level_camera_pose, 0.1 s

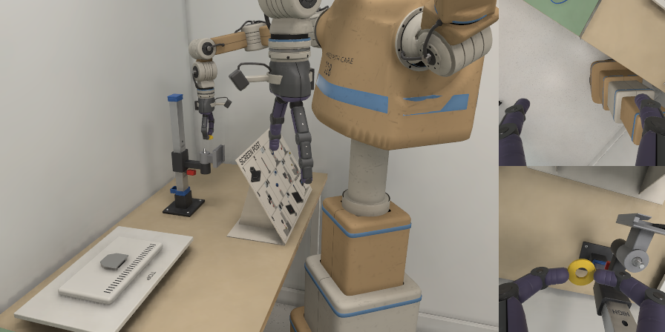R -156 438 1424, 0 100 0, -13 0 -99, 27, tips 0 -22 129, 0 21 131. L 55 222 612, 0 100 0, -25 0 97, 126, tips 0 75 146, 0 -74 147. Base. Camera 1447, -1 36 93, 100 3 0
R461610606500600500487500401027t500500500i500500500 L514555403500600500475500597126t500500500i500500500 B500500500

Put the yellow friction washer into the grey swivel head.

R460609599500600500484500401012t500502499i500496498
